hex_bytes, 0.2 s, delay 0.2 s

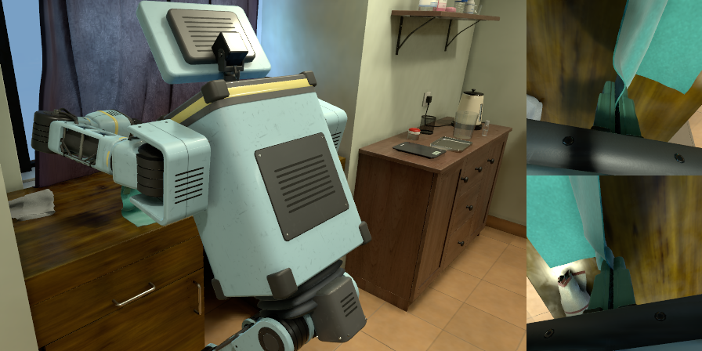R -293 535 1399, -15 98 14, -71 -21 67, 2. L -436 545 1251, -27 96 1, 71 21 -67, 2. Base. Camera 1399, 1 36 93, 100 -4 0

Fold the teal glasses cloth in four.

8068B18668D6816801FFF81575E85E71D7F8828FFF800800800
